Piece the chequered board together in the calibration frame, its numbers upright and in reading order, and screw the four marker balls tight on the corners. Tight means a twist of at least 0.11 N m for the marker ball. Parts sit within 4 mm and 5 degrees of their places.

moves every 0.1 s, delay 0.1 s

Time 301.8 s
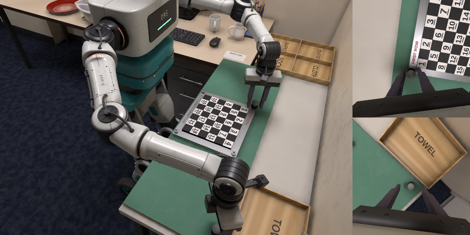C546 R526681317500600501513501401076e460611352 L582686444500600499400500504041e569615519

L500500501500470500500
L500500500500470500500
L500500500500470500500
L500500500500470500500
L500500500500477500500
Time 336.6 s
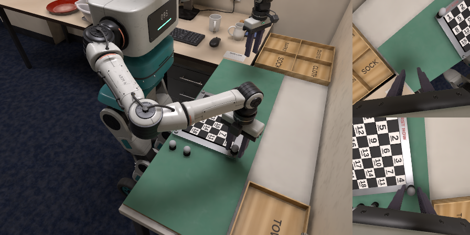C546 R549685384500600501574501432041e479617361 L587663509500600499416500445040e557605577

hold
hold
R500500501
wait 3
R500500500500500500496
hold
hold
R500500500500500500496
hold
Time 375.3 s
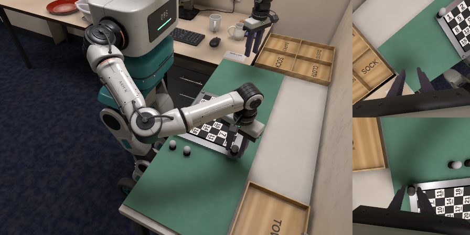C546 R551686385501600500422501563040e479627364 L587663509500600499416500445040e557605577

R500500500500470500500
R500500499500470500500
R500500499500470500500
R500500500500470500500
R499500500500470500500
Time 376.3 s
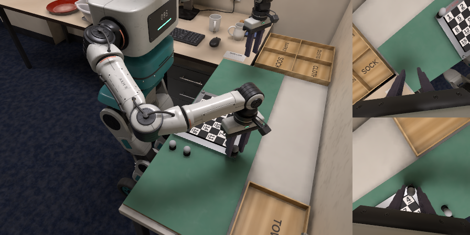C546 R550686385500600500408500460040e479623363 L587663509500600499416500445040e557605577

R500500500500470500500
R500500500500470500500
R500500500500470500500
R501500500500470500500
R501500500501470500500
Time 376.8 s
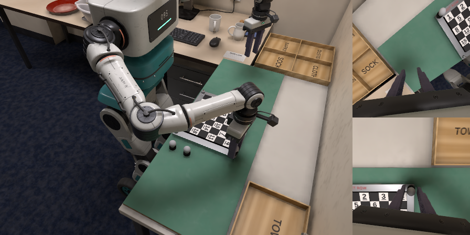C546 R550686385500600500451500413040e479621362 L587663509500600499416500445040e557605577

R500500500501470500500
R500500500500470500500
R500500500500470500500
R500500500500470500500
R500500500500470500500
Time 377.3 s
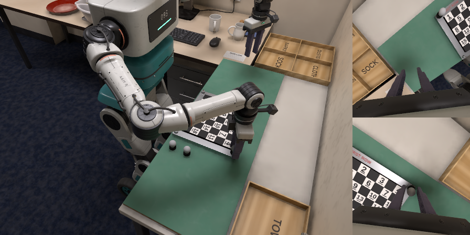C546 R549686385499600501506501400040e479619362 L587663509500600499416500445040e557605577

R500499500500470500500
R500499500500470500500
R499500500500470500500
R499501500500470500500
R500500499500476500500
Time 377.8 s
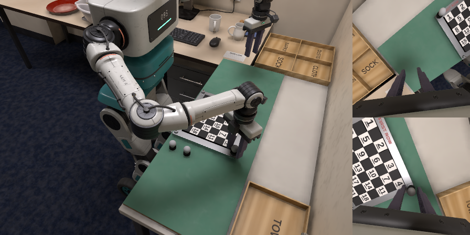C546 R549686384499600500560500420040e479618361 L587663509500600499416500445040e557605577

R501500499500488500500
hold
R500500500
R500500500500500500500
hold
R500500500
hold
hold
R500500500500500500496
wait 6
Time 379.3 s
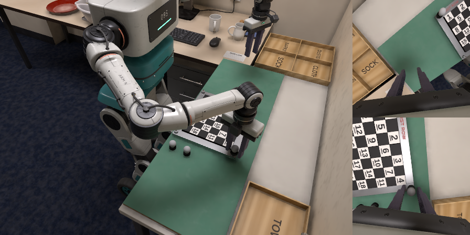C546 R549686384499600500573500431040e479618361 L587663509500600499416500445040e557605577

hold
R500500500500500500496
hold
R500500500500500500496
hold
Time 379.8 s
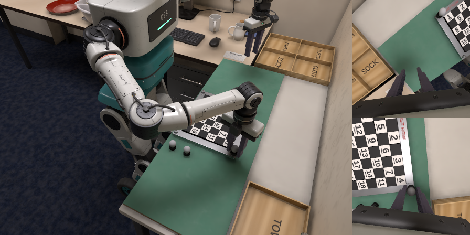C546 R549686384499600500573500431028e479618361 L587663509500600499416500445040e557605577

R500500500500500500496
hold
R500500500500500500496
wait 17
R500500500500508500500
R500500500500523500500
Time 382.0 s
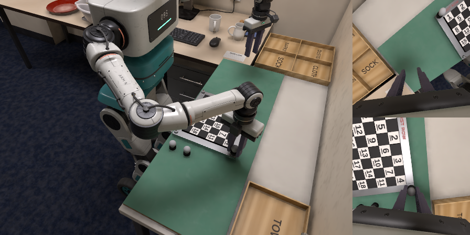C546 R549686384499600500569500428026e479618361 L587663509500600499416500445040e557605577

R500500500500535500500
R500500500500539500500
R500500500500539500500
R500500500500538500500
R500500500500538500500
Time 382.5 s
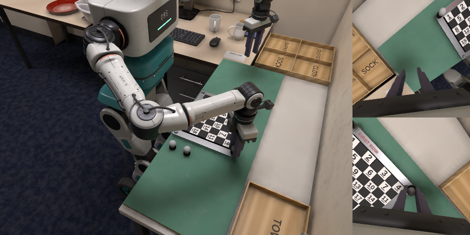C546 R549686385500600500506501400026e479620362 L587663509500600499416500445040e557605577

R500500500500539500500
R500500500500539500500
R500500500500539500500
R500500500500539500500
R500500500500539500500
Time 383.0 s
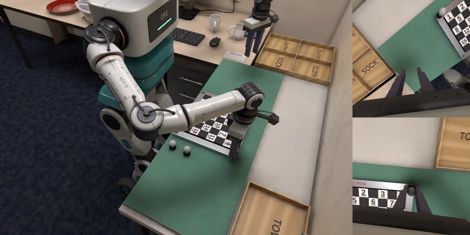C546 R550686385500600501436500423026e479622363 L587663509500600499416500445040e557605577

R500500500500539500500
R500500500500539500500
R500500500500539500500
R500500499500539500500
R500500499500539500500
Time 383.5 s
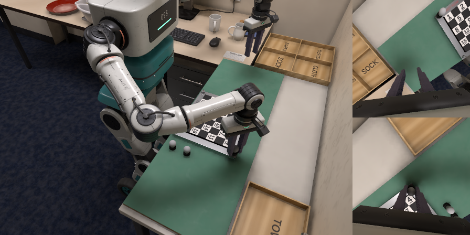C546 R551686386500600501401500487026e479624363 L587663509500600499416499445040e557605577

R500500500500539500500
R500500500499539500500
R500500500500539500500
R500500500500539500500
R500500500500531500500
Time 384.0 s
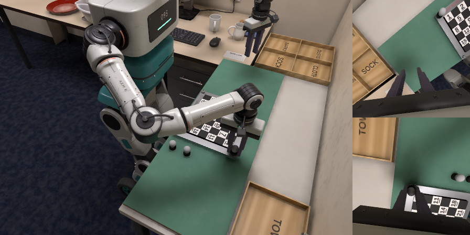C546 R551686385501600500415501552026e478626364 L587663509500600499416499445040e557605577

R500500500500515500500
hold
hold
R500500500500500500515
hold
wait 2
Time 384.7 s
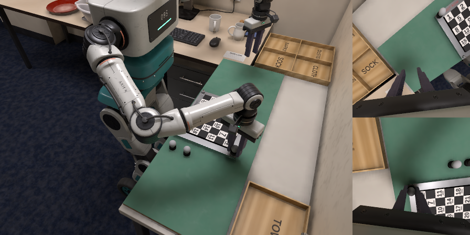C546 R551686385501600500427501569026e478627364 L587663509500600499416500445040e557605577

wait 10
R500500500500500500496
hold
hold
hold
hold
R500500500500500500496
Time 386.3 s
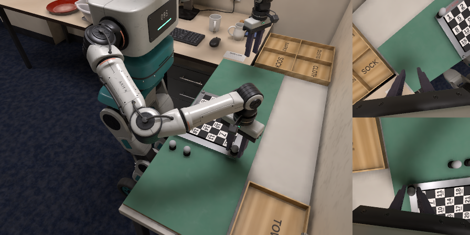C546 R551686385501600500427501569037e478627364 L587663509500600499416500445040e557605577

hold
R500500500500500500496
hold
R500500500500500500496
hold
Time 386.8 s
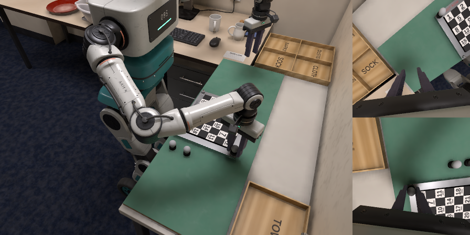C546 R551686385501600500427501569027e478627364 L587663509500600499416500445040e557605577

R500500500500500500496
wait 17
R500500500500500500515
hold
hold
hold
hold
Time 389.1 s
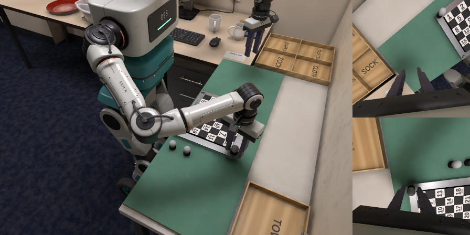C546 R551686385501600500427501569041e478627364 L587663509500600499416500445040e557605577

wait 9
R500500500500494500500
R500500500500482500500
R500500500500473500500
R500500500500470500500
R500500500500470499500
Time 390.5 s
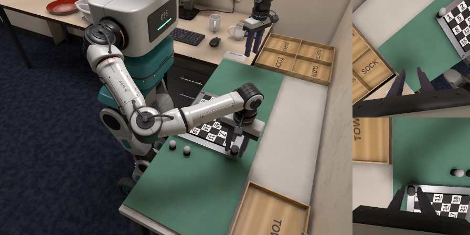C546 R551686385500600500413500549041e479627364 L587663509500600499416500445040e557605577

R500500499500470499500
R500500500500470500500
R500500500500470500500
R501500501500470500500
R501499500500470499500
